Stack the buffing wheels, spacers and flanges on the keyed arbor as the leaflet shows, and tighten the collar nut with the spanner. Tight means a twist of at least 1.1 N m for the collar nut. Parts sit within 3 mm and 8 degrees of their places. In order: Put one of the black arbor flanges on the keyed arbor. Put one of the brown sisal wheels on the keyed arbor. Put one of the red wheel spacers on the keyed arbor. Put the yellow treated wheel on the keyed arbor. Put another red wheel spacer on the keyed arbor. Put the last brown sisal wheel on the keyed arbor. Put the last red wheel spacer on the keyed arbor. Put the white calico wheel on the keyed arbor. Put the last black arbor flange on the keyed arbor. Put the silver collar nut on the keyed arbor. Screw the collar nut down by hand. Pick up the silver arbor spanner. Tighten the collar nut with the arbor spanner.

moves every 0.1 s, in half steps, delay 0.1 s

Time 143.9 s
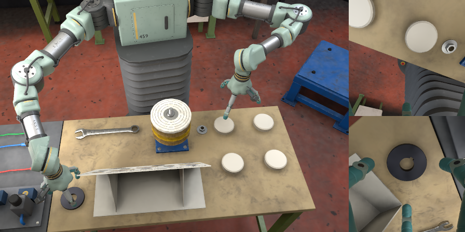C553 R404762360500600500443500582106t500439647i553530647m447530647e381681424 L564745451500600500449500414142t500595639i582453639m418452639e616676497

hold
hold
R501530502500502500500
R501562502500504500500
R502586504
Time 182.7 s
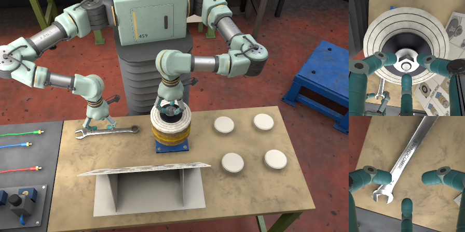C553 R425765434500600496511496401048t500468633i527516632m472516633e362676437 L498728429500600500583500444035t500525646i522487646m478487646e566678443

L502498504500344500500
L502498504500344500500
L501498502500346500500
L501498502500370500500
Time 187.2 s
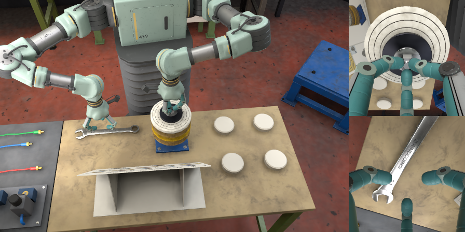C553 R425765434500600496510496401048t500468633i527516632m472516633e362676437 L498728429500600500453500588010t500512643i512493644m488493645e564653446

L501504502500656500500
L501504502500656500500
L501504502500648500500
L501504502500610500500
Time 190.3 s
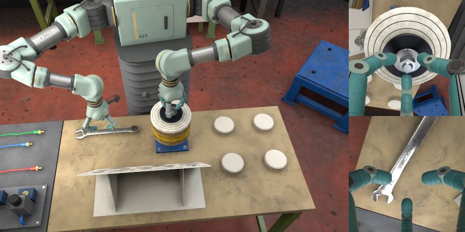C553 R425765434500600496511496401048t500468633i527516632m472516633e362676437 L498729429500600500411500546036t500526647i522487647m478487647e565657445

L502498504500344500500
L502498504500344500500
L501498502498344501500e506540495
L501496502498346501500
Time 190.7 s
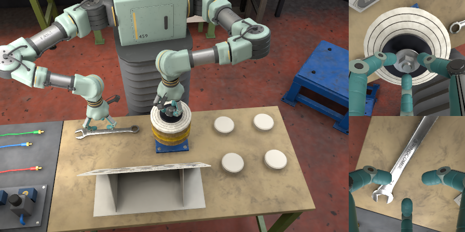C553 R425765434500600496510496401048t500468633i527516632m472516633e362676437 L498729429500600500403500475036t500526647i522487647m478487647e565660445

L502498504500346500500
L502498504500346500500
L501498502500344500500
L501498502500344500500
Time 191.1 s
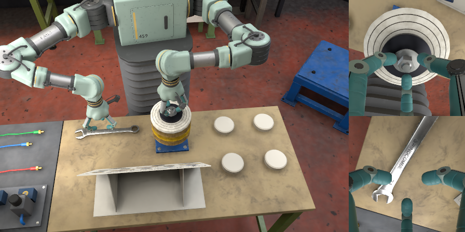C553 R425765434500600496510496401048t500468633i527516632m472516633e362676437 L498729429500600500453500412036t500526647i522487647m478487647e566666444

L501498502500344500500
L502498504500344500500e498548496
L502498504498344501500
L502498504498344501500
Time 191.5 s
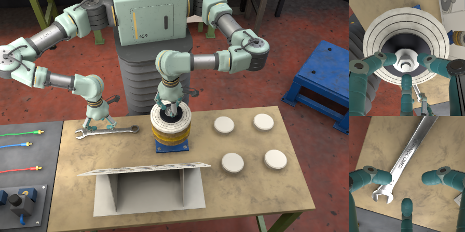C553 R425765434500600496510496401048t500468633i527516632m472516633e362676437 L498729429500600500535500406036t500526647i522487647m478487647e566672443

L502498504500346500500
L502498504500346500500
L501498502500346500500
L501498502500344500500
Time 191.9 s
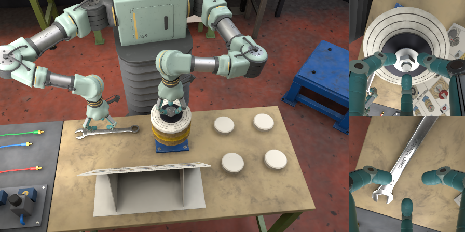C553 R425765434500600496510496401048t500468633i527516632m472516633e362676437 L498729429500600500593500463036t500526647i522487647m478487647e566680443

L501498502500344500500e484554499
L502498504500344500500
L502498504500370500500
L502498504500414500500
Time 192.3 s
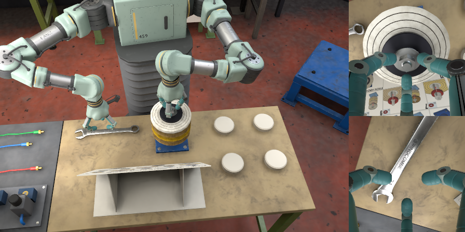C553 R425765434500600496510496401048t500468633i527516632m472516633e362676437 L498729429500600500590500545036t500526647i522487647m478487647e564687443

hold
hold
hold
hold
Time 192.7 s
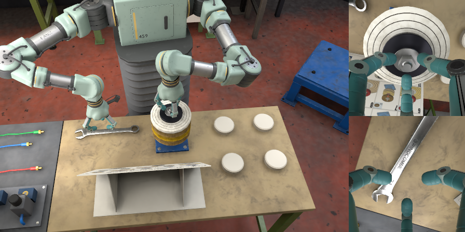C553 R425765434500600496510496401048t500468633i527516632m472516633e362676437 L498729429500600500567500574036t500526647i522487647m478487647e563691443

Lt500496500i496503500m504503500
Lt500491500i493505500m507504500
Lt500493497i491505496m509506496
Lt500497500i497501500m503502500
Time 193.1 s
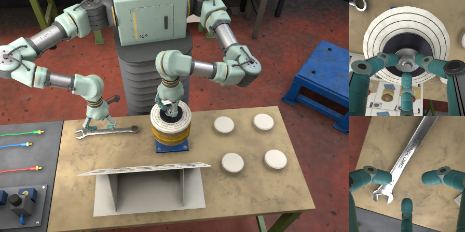C553 R425765434500600496510496401048t500468633i527516632m472516633e362676437 L498729429500600500567500574023t500520646i517490646m484490646e563691443

Lt500498499i498501499m502501499
Lt500488496i487508494m513507494
Lt500479490i475515484m525514484
Lt500475486i470517478m529517478
L501498502498508501500
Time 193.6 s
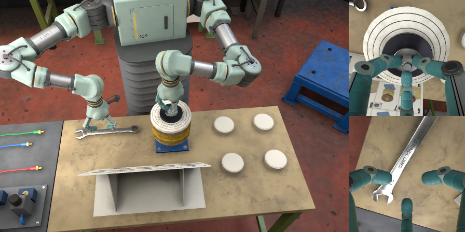C553 R425765434500600496511496401048t500468633i527516632m472516633e362676437 L498729429500600500567500574018t500518646i515491645m486492645e563691443

L501500502498546501500t500478487i474515481m525515482
L502504504500592500500
L504504503500630500500i475514481m524514481
L504504503500648500500
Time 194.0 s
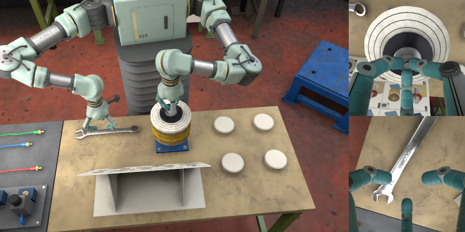C553 R425765434500600496510496401048t500468633i527516632m472516633e362676437 L497728429500600500579500561010t500512644i512493644m489494644e563689443

L504504503500654500500
L504504503500656500500
L503504501500656500500
L504504500499656498500
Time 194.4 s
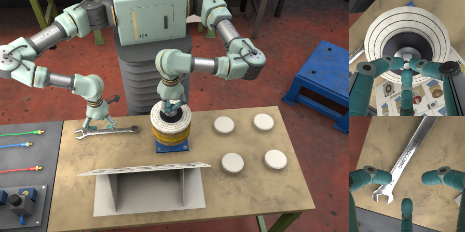C553 R425765434500600496510496401048t500468633i527516632m472516633e362676437 L497728429500600500599500486010t500512644i512493644m489494644e565681443

L504504500499656498500t500482489i474515480m525514481
L504504500499658498500e501462502
L504504498500658500500
L504504498500658500500
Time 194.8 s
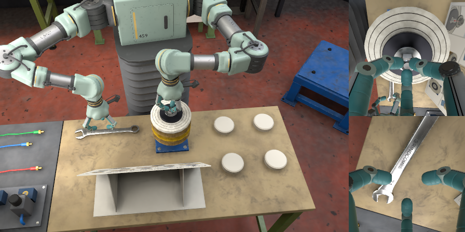C553 R425765434500600496511496401048t500468633i527516632m472516633e362676437 L497728429500600500556500417010t500512644i512493644m489493644e566673443

L504504498500656500500
L502504499498656501500
L502504499498656501500
L502504499498658501500
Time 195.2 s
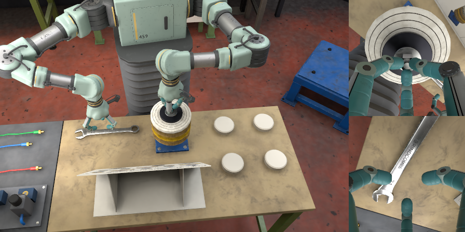C553 R425765434500600496510496401048t500468633i527516632m472516633e362676437 L498728429500600501476501403010t500512644i512493644m489493644e566668444

L502504499498658501500
L501504497498658501500
L499504498498658501500
L499504498498658501500
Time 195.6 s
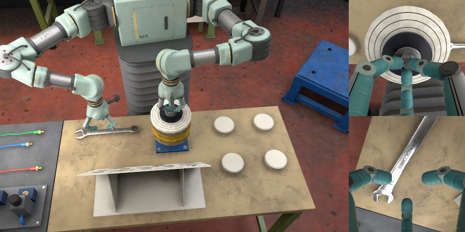C553 R425765434500600496511496401048t500468633i527516632m472516633e362676437 L498728429500600501412500453011t500512644i512493644m489493644e566661445

L500504500498658501500
L500504500498656501500
L498504501498656501500
L498504501500658500500
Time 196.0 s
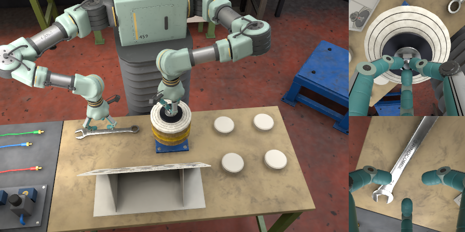C553 R425765434500600496510496401048t500468633i527516632m472516633e362676437 L498728429500600500406500534011t500513644i512493644m489493644e565656445

L498504501500658500500
L498504501500658500500
L499504503500658500500
L499504503500658500500
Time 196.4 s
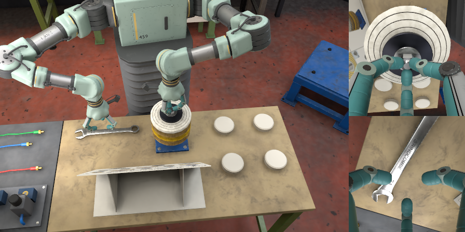C553 R425765434500600496510496401048t500468633i527516632m472516633e362676437 L498728429500600500462500593011t500513644i512493644m489493644e563652446

L499504503500658500500
L499504503500650500500
L502504504500610500500
L502504504500566500500
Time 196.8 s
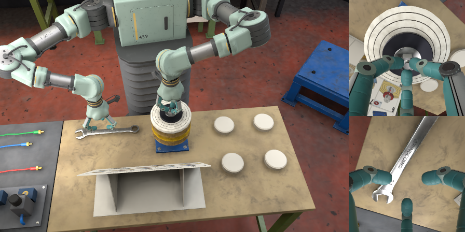C553 R425765434500600496510496401048t500468633i527516632m472516633e362676437 L498728429500600500543500590011t500513644i512493644m489493644e562648447

hold
hold
hold
hold
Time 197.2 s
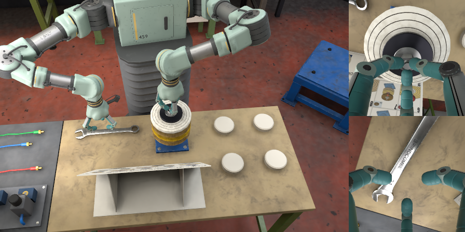C553 R425765434500600496510496401048t500468633i527516632m472516633e362676437 L498728429500600500567500574011t500513644i512493644m489493644e562648447

Lt500484490i477513482m522513483
Lt500495497i489506493m510506493
Lt500508502i504497501m495497501
Lt500513503i510494502m489493503
Lt500515504i512493503m487492504
Lt500516504i510494502m491494502
Lt500506501i504498501m497498500
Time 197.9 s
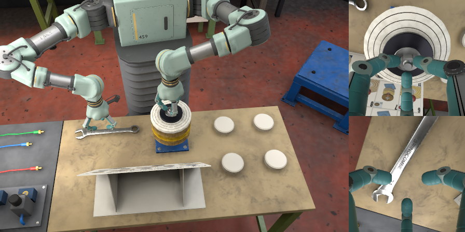C553 R425765434500600496510496401048t500468633i527516632m472516633e362676437 L498729429500600500567500574029t500523646i519489646m480489646e562648447

Lt500499500
L502496504500478500500
L501496502500442500500i499500500
L501498502500406500500
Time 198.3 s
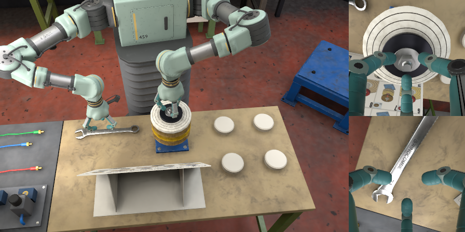C553 R425765434500600496511496401048t500468633i527516632m472516633e362676437 L498729429500600500566500575038t500527647i523487647m477487646e562648447

L501498502500384500500
L502498504500374500500e507526492
L502498504498372501500
L502498504498392501500
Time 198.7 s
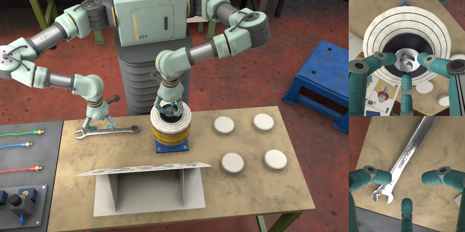C553 R425765434500600496510496401048t500468633i527516632m472516633e362676437 L498729429500600500517500598037t500526647i523487647m477487646e562650446

L502498504498428501500
hold
hold
L501498502
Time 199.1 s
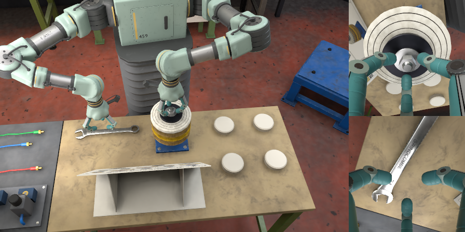C553 R425765434500600496511496401048t500468633i527516632m472516633e362676437 L498729429500600500470500595037t500526647i523487647m477487646e564652446

hold
Lt500495500i496503500m503502500
Lt500489500i490506500m510506500
Lt500492497i491505496m508505497
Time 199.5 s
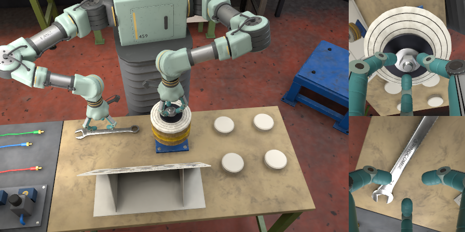C553 R425765434500600496510496401048t500468633i527516632m472516633e362676437 L498729429500600500469500595032t500524647i521488647m479487646e564653446

L502498504t500497500i498502500m502501500
Lt500497498i498501499m502501499
Lt500486495i487508494m514508494
Lt500477488i474515483m526515483
Lt500473485i470518477m530518478
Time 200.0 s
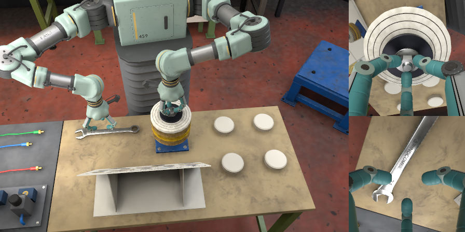C553 R425765434500600496510496401048t500468633i527516632m472516633e362676437 L498729429500600500469500595019t500518646i515491646m485491646e564653446

L503498501500506500500i471517478
L502502504502540499500t500482489i476514481m525515481
L502504504502580499500t500481488i475515480m526515480
L502504504500612500500t500480488
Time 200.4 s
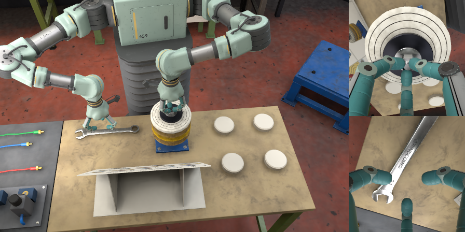C553 R425765434500600496510496401048t500468633i527516632m472516633e362676437 L498728429500600500473500596010t500512644i511494644m488493644e564652446

L502504504500622500500
L504504503500594500500
L504504503
L505504502500526500500
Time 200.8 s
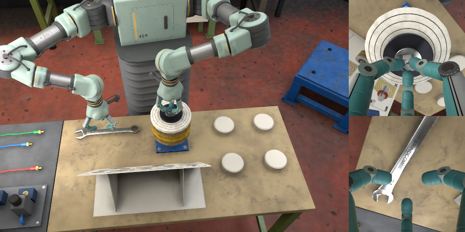C553 R425765434500600496510496401048t500468633i527516632m472516633e362676437 L497728429500600500529500596012t500513645i509491644m485494645e563649446

hold
Lt500480488i479518481m530513480
hold
Lt500483490i481515484m527511483
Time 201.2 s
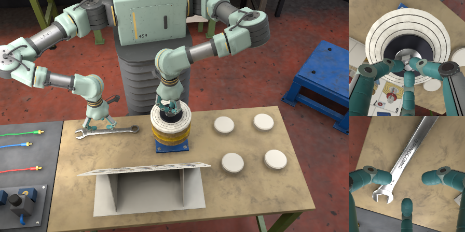C553 R425765434500600496510496401048t500468633i527516632m472516633e362676437 L497728429500600500539500592013t500513645i508490644m483495645e562649446

Lt500495496i494508494m514504492
Lt500509501i509498501m499496500
Lt500513502i515495502m493492501
L505504502t500515503i516495503m491490502
Lt500513503i511497502
Lt500504501i504500501m497497501
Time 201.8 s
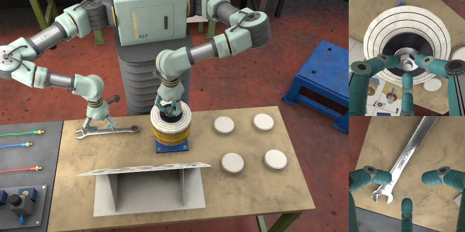C553 R425765434500600496511496401048t500468633i527516632m472516633e362676437 L498729429500600500540500592032t500525646i519487646m479489646e563649446

Lt500499500
Lm501501500
hold
hold
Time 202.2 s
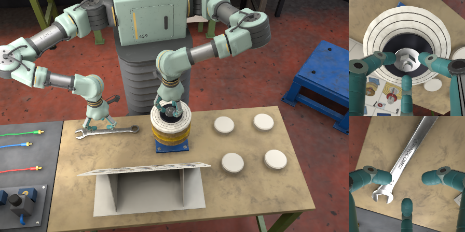C553 R425765434500600496510496401048t500468633i527516632m472516633e362676437 L498729429500600500540500592039t500528647i524487647m476486647e563649446

hold
hold
L502500504
hold
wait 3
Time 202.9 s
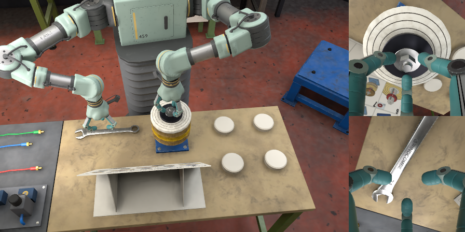C553 R425765434500600496510496401048t500468633i527516632m472516633e362676437 L498729429500600500540500592038t500527647i524487647m477487647e563650446

L502478504
L508456503500498500500
L540438510500486500500
L578436516500472500500
L617456526500456500500
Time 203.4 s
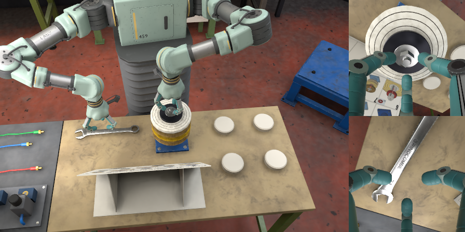C553 R425765434500600496510496401048t500468633i527516632m472516633e362676437 L500723429500600500537500593038t500527647i524487647m477487647e567645450

L641478530500446500500
L653496533500440500500
L655506532502438499500
L655508532502438499500
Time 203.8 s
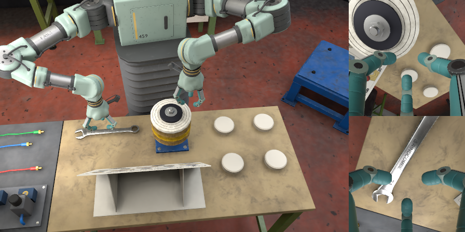C553 R425765434500600496511496401048t500468633i527516632m472516633e362676437 L521720433500600499510501600038t500527647i524487647m477487647e587645463

L653508533502438499500
L655508532500436500500
L653508533500438500500
L652508531500438500500
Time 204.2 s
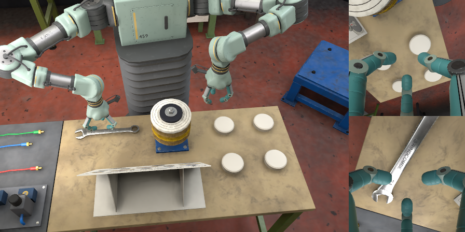C553 R425765434500600496510496401048t500468633i527516632m472516633e362676437 L545721438500600500476500597038t500527647i524487647m477487647e604649481

L645506530500442500500
L619506525502450499500
L587504520501464497500
L551502513501478497500
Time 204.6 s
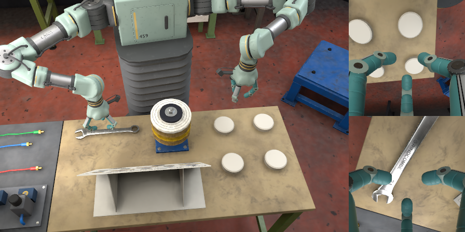C553 R425765434500600496510496401048t500468633i527516632m472516633e362676437 L565722442499600500450499587038t500527647i524487647m477487647e612653494

hold
hold
hold
hold
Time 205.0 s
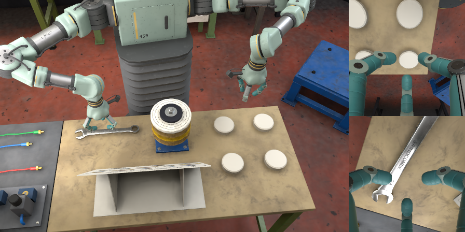C553 R425765434500600496510496401048t500468633i527516632m472516633e362676437 L572723443500600500442499581038t500527647i524487647m477487647e614655499

hold
hold
L498496501
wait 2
R501528506 L498498501
R501558511
R502582513
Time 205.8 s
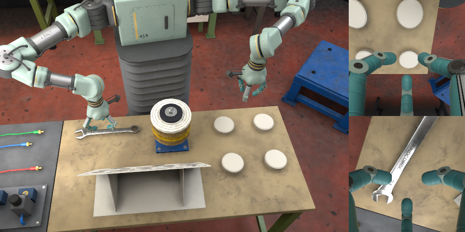C553 R425766434500600496510496401048t500468633i527516632m472516633e362676437 L572723443500600500442500581038t500527647i524487647m477487647e614654499

R500582509
R501568506
R499550503
R499532503
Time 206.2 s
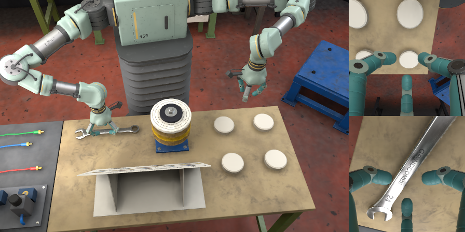C553 R426780435500600496510496401048t500468633i527516632m472516633e365686435 L572723443500600500442500581038t500527647i524487647m477487647e614655499

R501518502500500500500
R499510503
hold
R500502500
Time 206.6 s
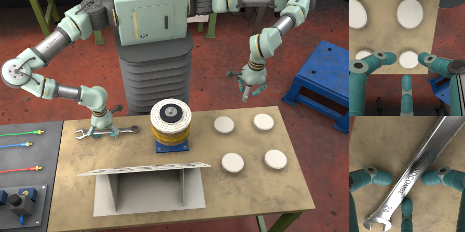C553 R426783435500600497510497401047t500469632i527516632m472516633e366687435 L572723443500600500442500581038t500527647i524487647m477487647e614655499

hold
hold
Rt500507501i493496500m507495500
Rt500510501i490494501m511494500
Ri490494501m510494500
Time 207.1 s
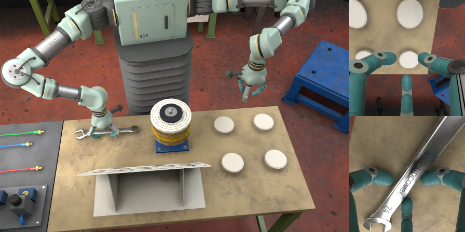C553 R426783435500600497511497401037t500474632i523513632m477513633e366687434 L572723443500600500442500581038t500527647i524487647m477487647e614655499

Rt500499501i497498500m503498500
Rt500502498i497498497m502498497
Rt500506496i493495494m506495494
Rt500509496i490493493m510493493
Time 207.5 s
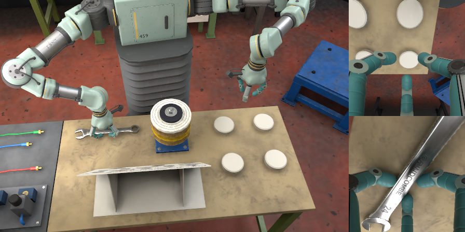C553 R426783435500600497511497401031t500475631i519512631m481512631e366687434 L572723443500600500442500581038t500527647i524487647m477487647e614655499

Ri492494495
Rt500510497i492493495m508493495
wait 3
R498496501
R498490501
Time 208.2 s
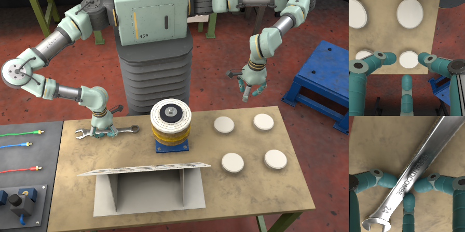C553 R426783435500600497510497401024t500476631i514512629m486512629e366687434 L572723443500600500442500581038t500527647i524487647m477487647e614655499

R498484501
R498476501
R499476503
hold
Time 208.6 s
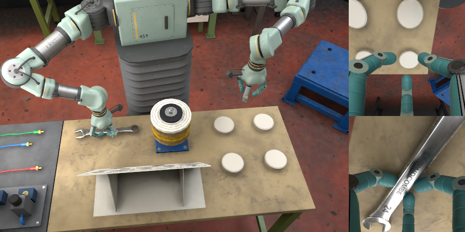C553 R426782435500600497510497401024t500476633i514512629m486512630e365686435 L572723443500600501442500581038t500527647i524487647m477487647e614655499

R499486503
hold
hold
R501496502
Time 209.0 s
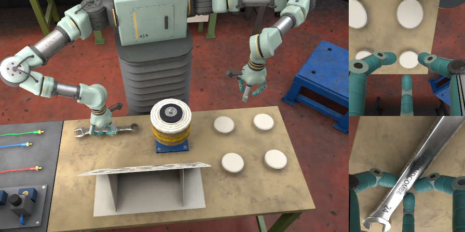C553 R425779435500600496510496401024t500476633i514512629m486512630e365685435 L572723443500600500442500581038t500527647i524487647m477487647e614655499

R501494502
R501484502
R501468502500502500500
R507448497500514500500
R516432492502528499500
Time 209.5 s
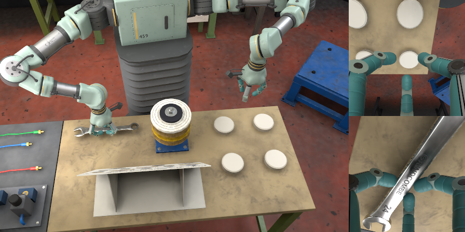C553 R426777435500600496510497401024t500476633i513512629m486512630e364683435 L572723443500600500442500581038t500527647i524487647m477487647e614655499

R527424483501550497500
R536424478501566497500
R544426472501576497500
R548430470501580497500
